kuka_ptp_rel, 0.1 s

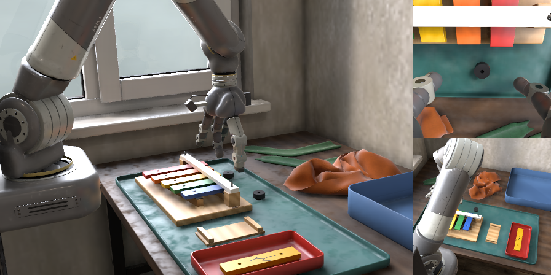R joints 43 30 64 119 -51 61 -65, 503 82 824, 0 0 -100, 2 100 0, 101, tips 0 -69 176, 30 123 159, 0 56 178, -30 125 157. Torso joints 604. Camera 22 -1067 1197, 34 91 -25, 93 -36 -5

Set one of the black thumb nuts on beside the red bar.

PTP_REL {A1 -0.52, A2 0.40, A3 -0.60, A4 0.30, A5 -0.39, A6 -0.72, A7 0.75}
GRIP(82.3)
SET_thumb({thumb_x 0.0, thumb_y 2.6, thumb_z 0.4})
SET_middle({middle_x 0.0, middle_y -3.5, middle_z 0.0})
